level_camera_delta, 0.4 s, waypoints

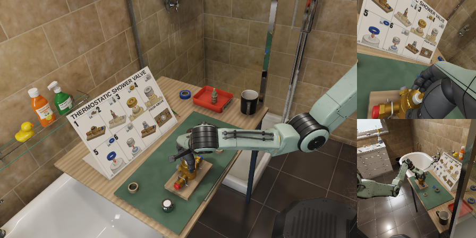R -31 771 652, -1 100 0, -30 0 96, 41, tips 19 25 149, 31 85 150, 8 85 150, -14 52 67. Camera 1691, -6 65 76, 100 9 0

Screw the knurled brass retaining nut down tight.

R500500499500534499485t503518496i499491499m500491497r500500500
